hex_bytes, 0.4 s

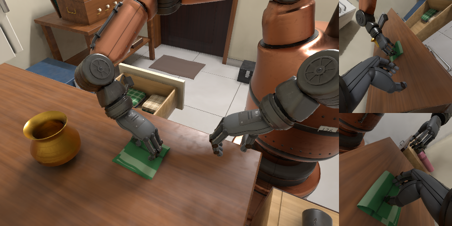R -60 434 353, 2 100 -1, 85 -2 -53, 40, tips 12 13 104, 18 66 105, 4 65 106, -10 66 102. L 131 366 299, 0 100 1, 99 0 -17, 36, tips 12 -15 104, 17 -64 105, 3 -64 105, -11 -64 102. Camera 1319, 0 67 74, 100 1 0

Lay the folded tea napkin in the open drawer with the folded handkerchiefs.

7E17D78778008008007F88008008008008008008008008008008008008008008008008008008BD800800800800800800800800800800800800
